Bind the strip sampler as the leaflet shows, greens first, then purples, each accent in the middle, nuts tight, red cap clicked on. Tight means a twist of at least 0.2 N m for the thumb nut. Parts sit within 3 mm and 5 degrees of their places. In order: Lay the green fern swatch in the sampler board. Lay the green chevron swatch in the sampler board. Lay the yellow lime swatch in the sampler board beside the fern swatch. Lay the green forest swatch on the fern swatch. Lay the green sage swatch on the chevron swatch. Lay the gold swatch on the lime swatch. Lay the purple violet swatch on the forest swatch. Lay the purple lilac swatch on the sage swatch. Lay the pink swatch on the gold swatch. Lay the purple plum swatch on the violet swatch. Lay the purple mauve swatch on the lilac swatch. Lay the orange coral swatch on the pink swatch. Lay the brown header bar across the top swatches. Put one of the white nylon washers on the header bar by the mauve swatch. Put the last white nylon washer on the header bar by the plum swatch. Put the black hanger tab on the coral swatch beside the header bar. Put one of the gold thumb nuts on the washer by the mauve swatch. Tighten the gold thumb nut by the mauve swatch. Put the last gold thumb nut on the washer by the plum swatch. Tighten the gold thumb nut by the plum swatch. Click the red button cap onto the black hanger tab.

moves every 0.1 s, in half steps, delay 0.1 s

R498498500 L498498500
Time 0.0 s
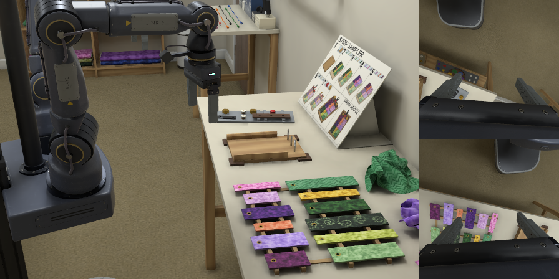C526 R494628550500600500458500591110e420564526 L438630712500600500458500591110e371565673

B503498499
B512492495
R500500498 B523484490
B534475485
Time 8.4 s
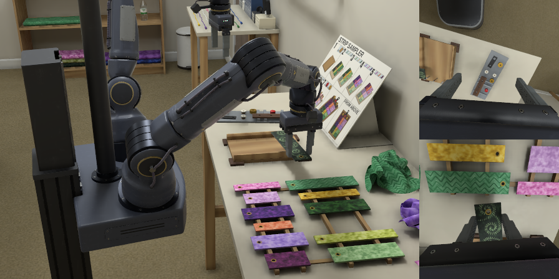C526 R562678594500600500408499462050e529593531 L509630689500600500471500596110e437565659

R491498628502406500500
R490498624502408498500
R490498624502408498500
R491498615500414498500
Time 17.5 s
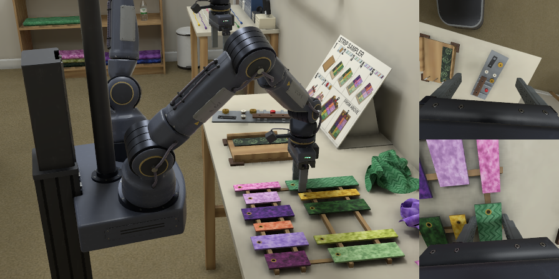C526 R561693570500600500488500599050e520584526 L509630689500600500471500596110e437565659

R500496498
R500488498
R498476500
R498460500
R498450500
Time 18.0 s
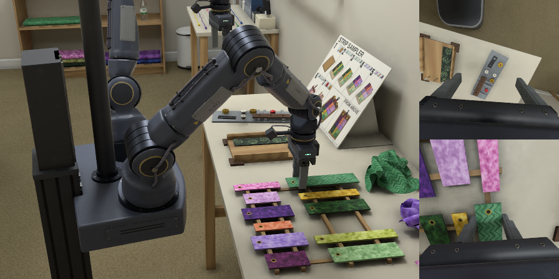C526 R561689570500600500488500599050e518582525 L509630689500600500471500596110e437565659

R498448498
R498454498
R500466498
R498476498
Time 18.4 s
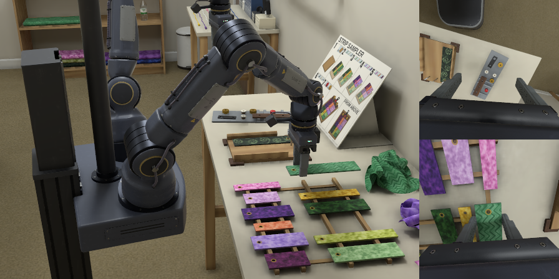C526 R561680570500600500488500599050e514579524 L509630689500600500471500596110e437565659

R498488498
hold
hold
R499498506500488500500
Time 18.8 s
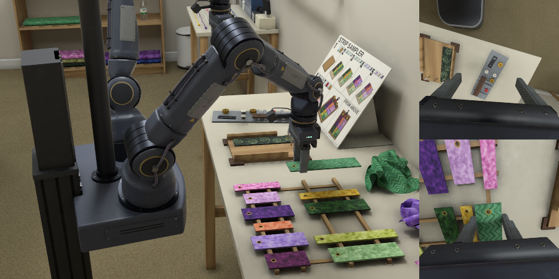C526 R561678570500600500488500599050e513578523 L509630689500600500471500596110e437565659

R499498514500476498500
R500498524500458498500
R499498534500442500500
R498498544500424500500
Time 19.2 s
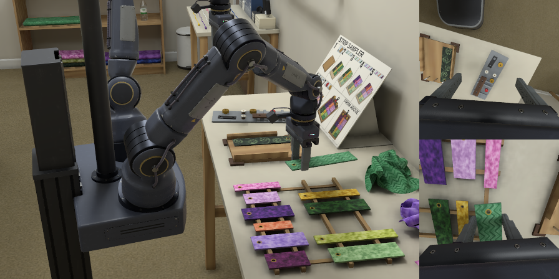C526 R561678576500600500455500589050e515580525 L509630689500600500471500596110e437565659

R499500548500414500500e531526511
R499498552500410500500e531528513
R499498552500408500500e532530517
R499498554500406498500
